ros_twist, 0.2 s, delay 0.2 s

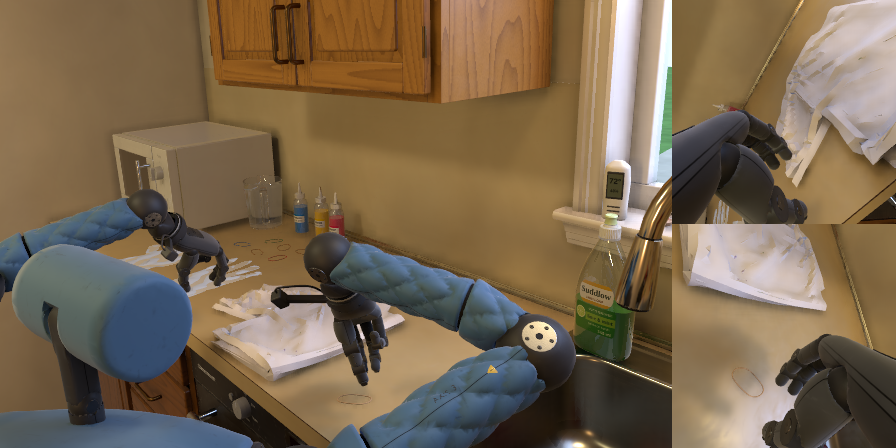R 453 -287 979, -22 -24 -95, 98 -7 -21, 41, tips 16 18 124, 26 76 125, 6 76 125, -13 41 67. L 712 67 1019, 26 23 -94, -70 71 -2, 47, tips 17 -15 124, 26 -78 125, 6 -78 125, -13 -40 67. Camera -446 -391 1499, 94 14 -29, 14 -99 -5

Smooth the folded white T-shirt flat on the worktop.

right_twist: {linear: {x: -0.003, y: 0.000, z: -0.004}, angular: {x: 0.00, y: 0.00, z: 0.00}}
right_gripper: {position: 0.041}
right_thumb: {thumb_x: 0.000, thumb_y: 0.000, thumb_z: 0.000}
right_index: {index_x: 0.000, index_y: 0.000, index_z: 0.000}
right_middle: {middle_x: 0.000, middle_y: 0.000, middle_z: 0.000}
right_ring: {ring_x: 0.000, ring_y: 0.000, ring_z: 0.000}
left_twist: {linear: {x: 0.000, y: 0.000, z: 0.000}, angular: {x: 0.00, y: 0.00, z: 0.00}}
left_gripper: {position: 0.047}
left_thumb: {thumb_x: 0.000, thumb_y: 0.000, thumb_z: 0.000}
left_index: {index_x: 0.000, index_y: 0.000, index_z: 0.000}
left_middle: {middle_x: 0.000, middle_y: 0.000, middle_z: 0.000}
left_ring: {ring_x: 0.000, ring_y: 0.000, ring_z: 0.000}
